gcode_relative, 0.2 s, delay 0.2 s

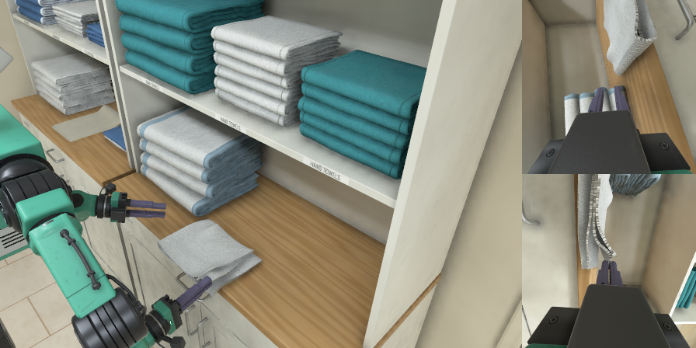R 347 -275 35, 99 7 7, -7 0 100, 3. L 401 6 73, 80 -56 -21, -17 12 -98, 20. Camera -37 -865 810, 58 60 -55, 72 -69 0

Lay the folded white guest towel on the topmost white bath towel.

T1 G91 G1 X-0.7 Y-0.4 Z-0.7 A0.0 B0.8 C0.4 S15.7
